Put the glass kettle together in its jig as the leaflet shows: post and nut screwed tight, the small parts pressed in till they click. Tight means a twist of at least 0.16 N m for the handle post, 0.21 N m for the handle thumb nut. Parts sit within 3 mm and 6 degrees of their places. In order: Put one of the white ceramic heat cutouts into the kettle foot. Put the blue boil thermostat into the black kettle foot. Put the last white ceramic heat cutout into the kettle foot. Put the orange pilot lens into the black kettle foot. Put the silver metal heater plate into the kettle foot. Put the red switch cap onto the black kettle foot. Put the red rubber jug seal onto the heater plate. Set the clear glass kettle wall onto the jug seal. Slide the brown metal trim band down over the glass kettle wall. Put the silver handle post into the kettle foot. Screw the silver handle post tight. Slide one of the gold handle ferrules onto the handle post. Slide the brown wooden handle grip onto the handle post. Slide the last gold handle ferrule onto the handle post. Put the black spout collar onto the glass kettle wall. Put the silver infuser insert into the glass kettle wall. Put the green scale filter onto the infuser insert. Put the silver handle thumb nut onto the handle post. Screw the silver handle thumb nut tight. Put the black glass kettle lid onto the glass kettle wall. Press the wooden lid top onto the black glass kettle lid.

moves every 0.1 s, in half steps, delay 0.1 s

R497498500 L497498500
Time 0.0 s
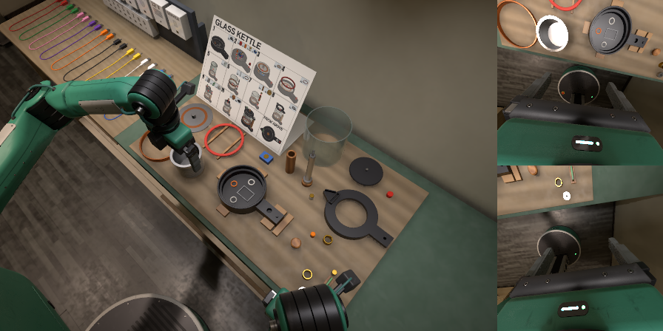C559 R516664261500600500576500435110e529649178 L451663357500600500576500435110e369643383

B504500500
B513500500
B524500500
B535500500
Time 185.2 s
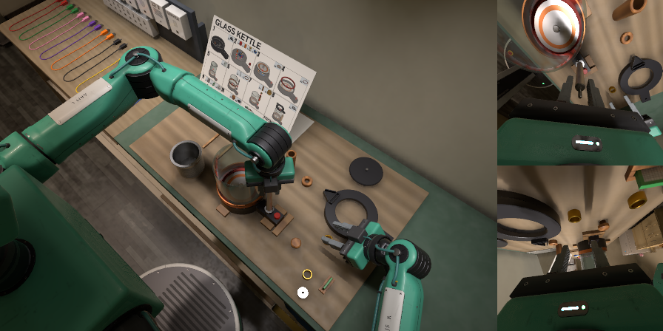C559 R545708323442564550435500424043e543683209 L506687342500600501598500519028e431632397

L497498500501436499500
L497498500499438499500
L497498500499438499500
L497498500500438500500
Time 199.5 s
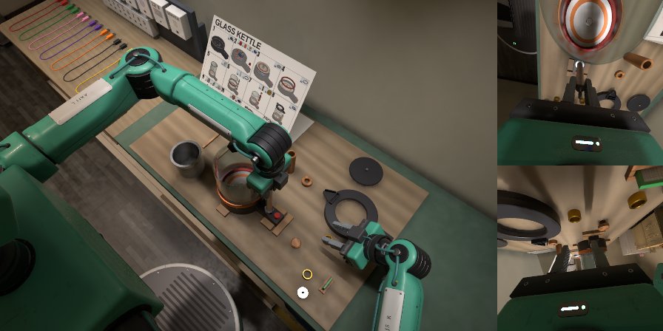C559 R545708323442564550435500424043e543683209 L506687343500600501575499566017e430632397

L497498500500582500500
L497498500500580500500
L497498500500580500500
L499498499500580500500
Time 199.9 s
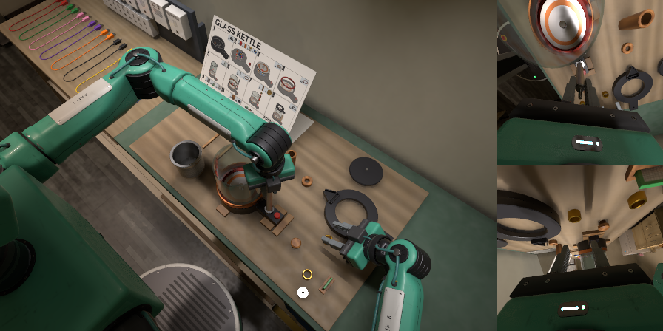C559 R545708323442564550435500424043e543683209 L506687343501600500599499512017e430633397

L499498499501582501500
L497498500500580500500
L497498500500580500500
L499498499500580500500
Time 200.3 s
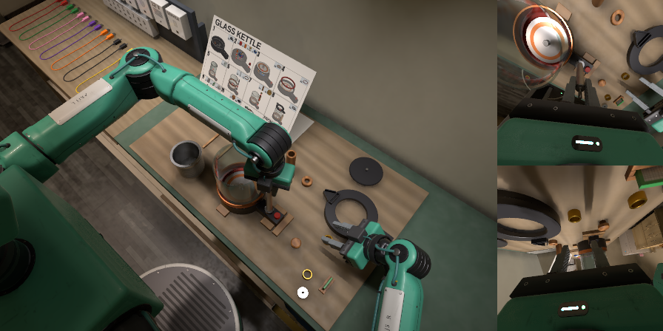C559 R545708323442564550435500424043e543683209 L506687343500600500589500454017e430633397

L497498500500582500500
L497498500500582500500
L497498500500580500500
L497498500500580500500
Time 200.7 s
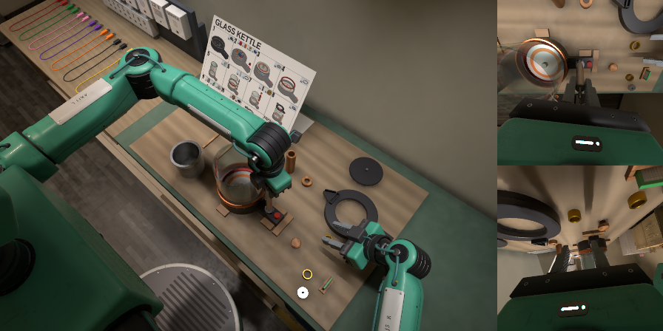C559 R545708323442564550435500424043e543683209 L506687343500600500547500412017e430633398

L497498500500580500500
L497498500500580500500
L497498500500562500500
L497498500500532500500
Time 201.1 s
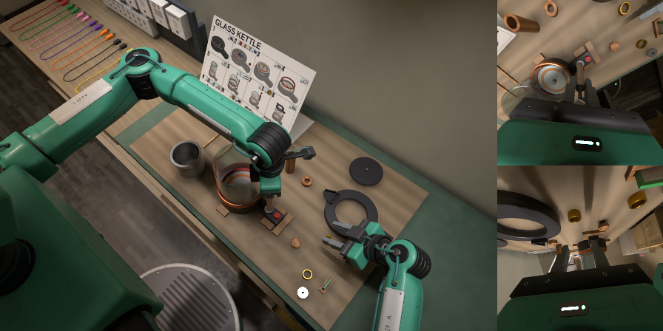C559 R545708323442564550435500424043e543683209 L506687343500600500491500400017e430633398

hold
hold
L497498500500500500514
L497498500500500500511
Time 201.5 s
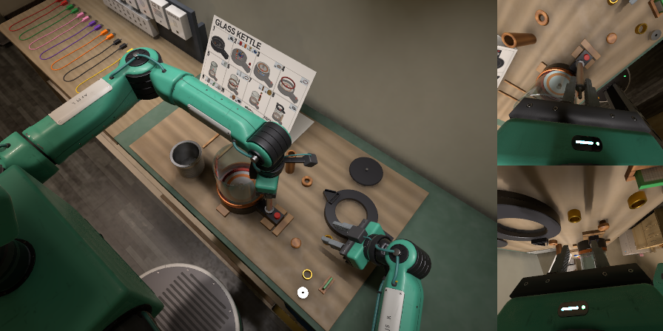C559 R545708323442564550435500424043e543683209 L506687343500600500483500401017e430633398

hold
hold
hold
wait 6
L497498500500486500500
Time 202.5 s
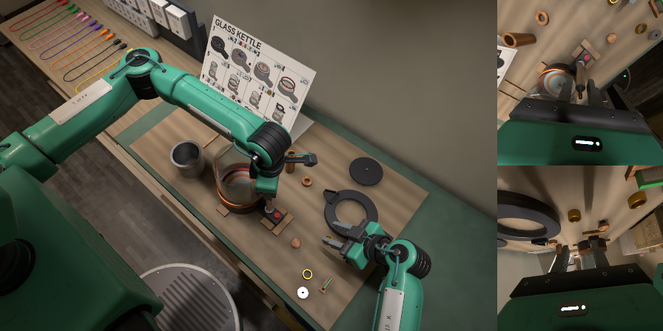C559 R545708323442564550435500424043e543683209 L506687343500600500483500401028e430633398

L497498500500462500500
L496498499500444500500
L496498499501438499500
L497498500501438499500
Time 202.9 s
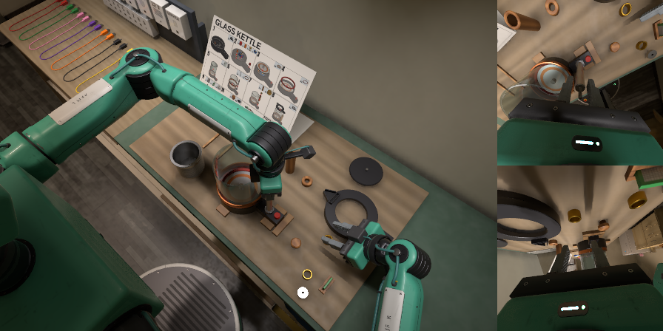C559 R545708323442564550435500424043e543682209 L506687343500600500519500402028e430633398

L497498500499436499500
L497498500499436499500
L497498500500438500500
L497498500500438500500
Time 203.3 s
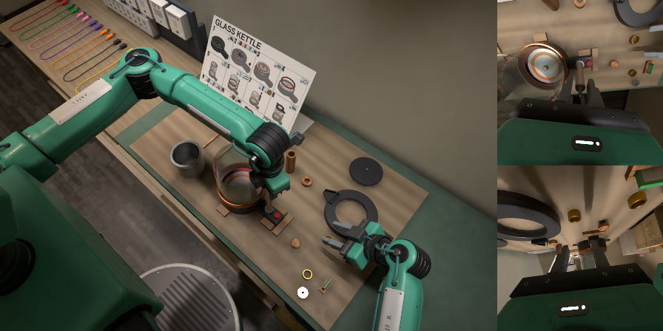C559 R545708323442564550435500424043e543682209 L506687343501600500561500421028e430633398

L499498499500438500500
L497498500500438500500
L497498500501438499500
L497498500500436497500
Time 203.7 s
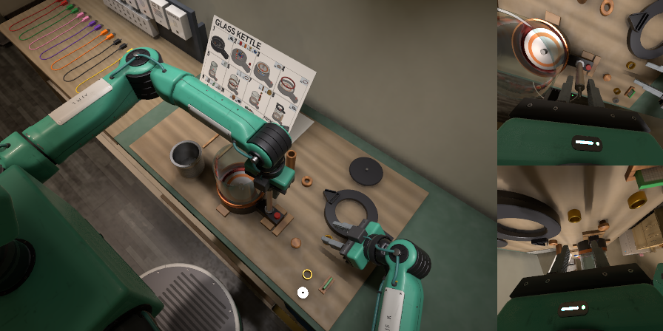C559 R545708323442564550435500424043e543683209 L506687343501600501590500457028e430633397

L497498500499438499500
L497498500500438500500
L497498500500438500500
L496498499500438500500
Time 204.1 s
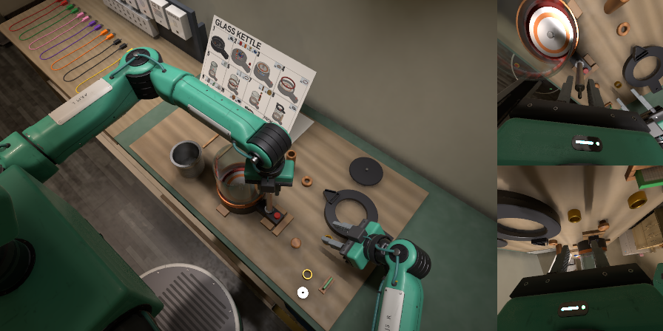C559 R545708323442564550435500424043e543682209 L506687343501600501600499501028e431633397

L494498500500436500500
L497498500501436499500
L497498500501438499500
L497498500499438499500
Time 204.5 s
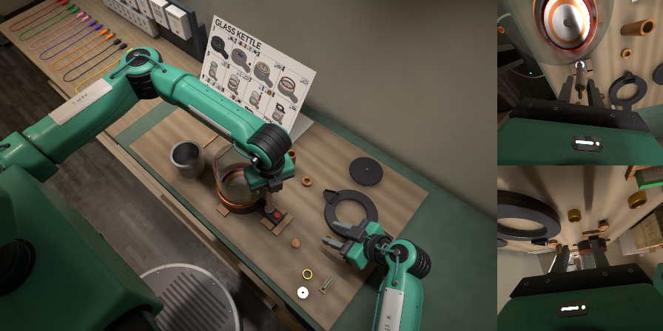C559 R545708323442564550435500424043e543683209 L506687343500600502589499546028e431632397

L497498500499438499500
L497498500500438500500
L497498497500438500500
L497498497500438500500
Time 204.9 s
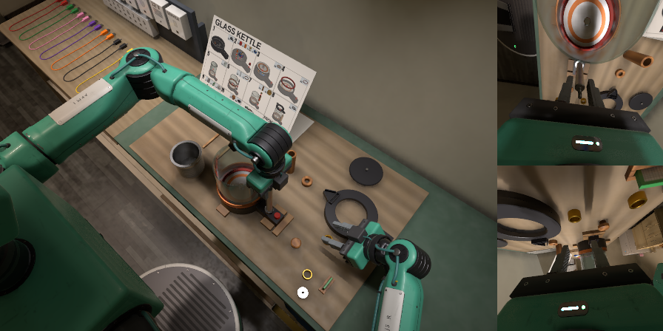C559 R545708323442564550435500424043e543683209 L506687343500600501559499581028e431633397

L497500500501436499500
L496500502501436499500
L497498500500452500500
L497498500500478500500
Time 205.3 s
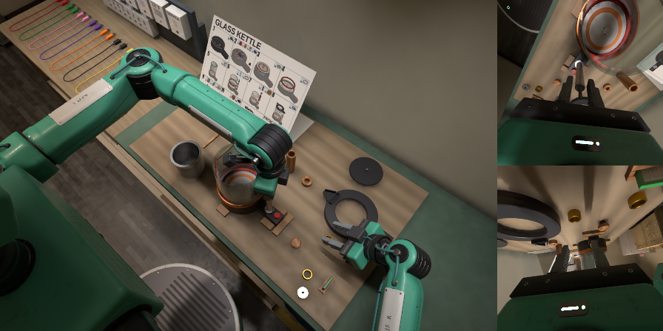C559 R545708323442564550435500424043e543683209 L506687343500600501519499598028e431633397

L496498499500494500500
L496498499
hold
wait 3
L497498500500500500496
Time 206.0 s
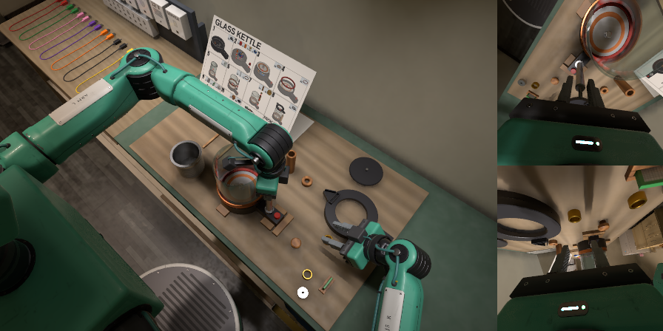C559 R545708323442564550435500424043e543683209 L506687343499600501517499599028e431633397

hold
L497498500500500500496
hold
L497498500499500499496
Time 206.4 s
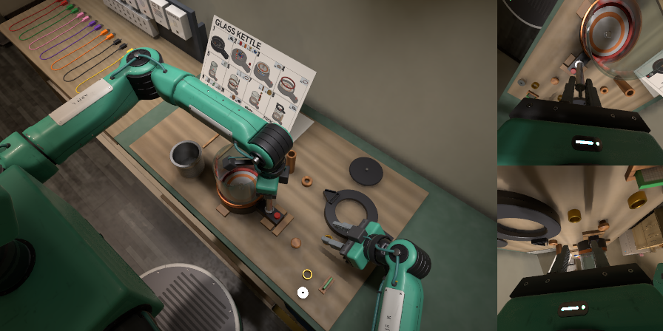C559 R545708323442564550435500424043e543683209 L506687343499600501517499599020e431633397

hold
L497498500501500499496
hold
hold
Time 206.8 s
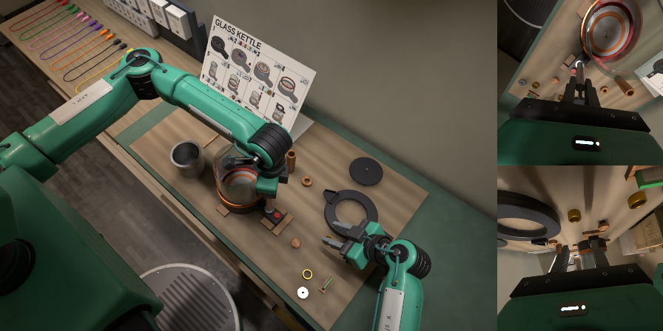C559 R545708323442564550435500424043e543682209 L506687343500600501517499599018e431633397

L497498500500500500500
hold
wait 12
L497498500500518500500
L497498500500550500500
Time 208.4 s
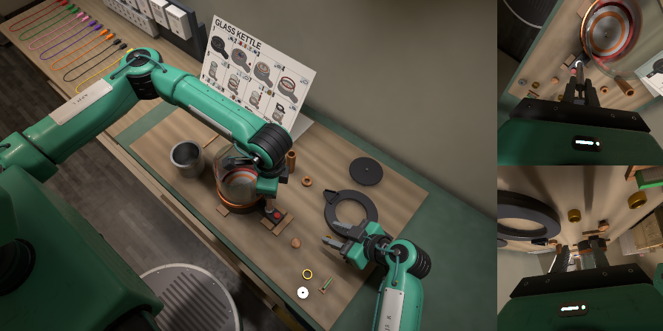C559 R545708323442564550435500424043e543683209 L506687343500600501521499598017e431633397

L497498500500572500500
L497498500500580500500
L497498500500582500500
L497498500500582500500
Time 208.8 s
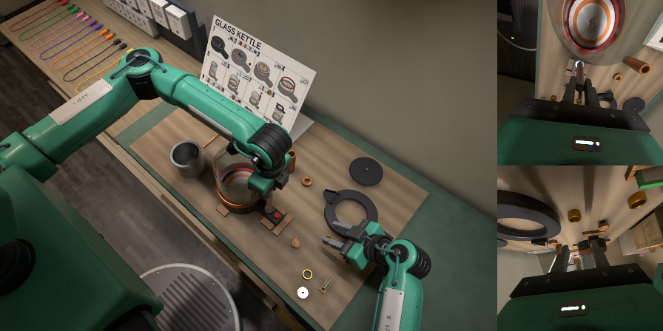C559 R545708323442564550435500424043e543683209 L506687343500600501571499571017e431633397

L497498500500580500500
L497498500500580500500
L497498500500580500500
L497498500501580501500
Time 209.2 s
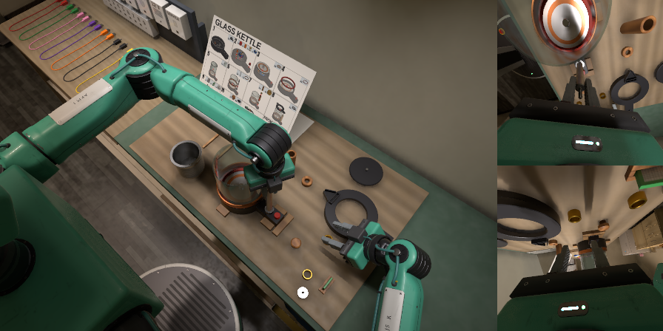C559 R545708323442564550435500424043e543683209 L506687343500600501598499519017e430633397

L497498500501580501500
L497498500500582500500
L497498500500582500500
L497498500500580500500
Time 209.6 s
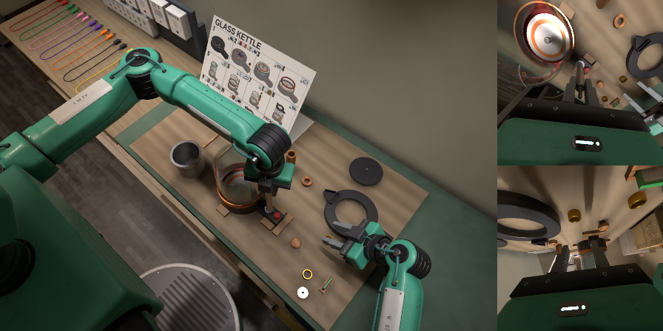C559 R545708323442564550435500424043e543683209 L506687343501600501592500460017e430633397

L497498500500580500500
L497498500500582500500
L497498500500582500500
L497498500500580500500
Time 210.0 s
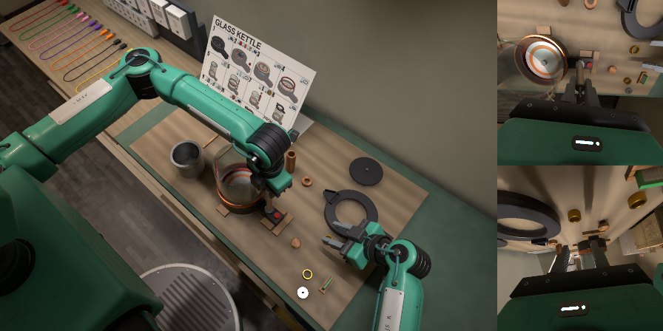C559 R545708323442564550435500424043e543683209 L506687343501600500553500415017e430633398

L497498500500580500500
L497498500500580500500
L497498500500580500500
L497498500501562501500
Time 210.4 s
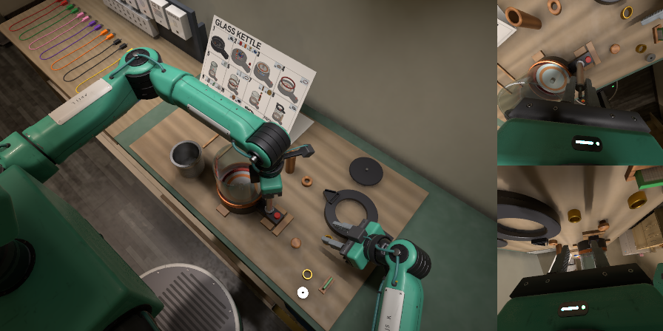C559 R545708323442564550435500424043e543683209 L506687343501600500497500400017e430633398

L497498500501532501500
hold
hold
L497498500500500500515
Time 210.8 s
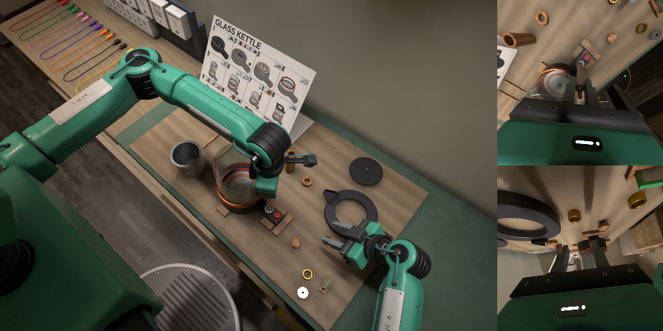C559 R545708323442564550435500424043e543683209 L506687343500600500483500401017e430633398

L497498500500500500511
hold
hold
hold
hold
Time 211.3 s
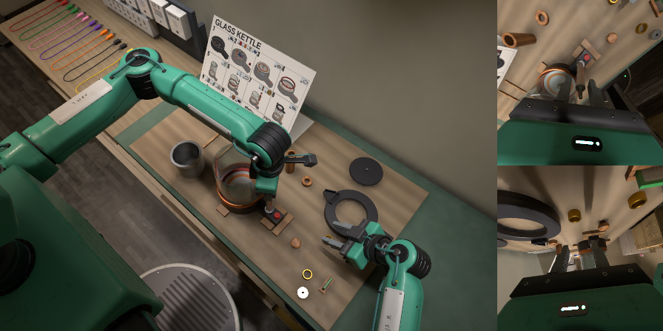C559 R545708323442564550435500424043e543683209 L506687343500600500483500401032e430633398

L497498500500500500506
hold
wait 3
L496498499500486500500
L496498499500462500500
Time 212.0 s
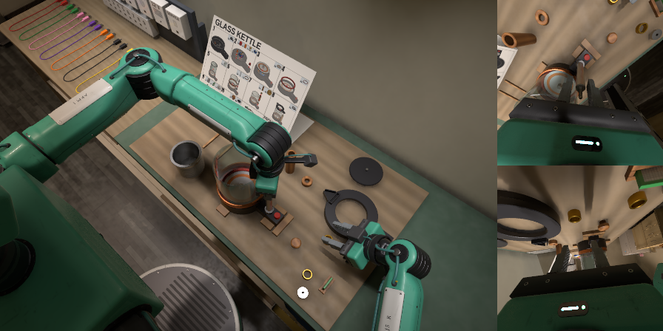C559 R545708323442564550435500424043e543683209 L506687343500600500484500401028e430633398

L497498500501444499500
L497498500500438497500
L499498499499438499500
L497498500500438500500
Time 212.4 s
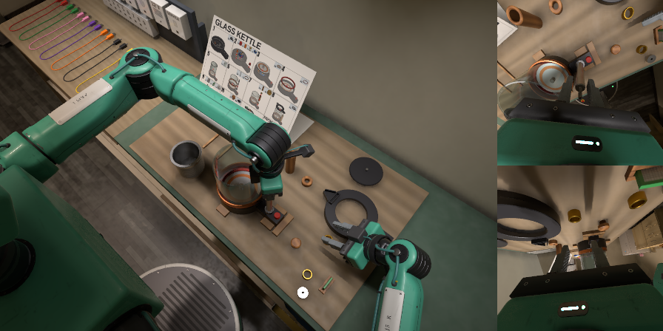C559 R545708323442564550435500424043e543683209 L506687343501600500524500403028e430633398

L497498500500436500500
L497498500500438500500
L497498500500438500500
L497498500500438500500
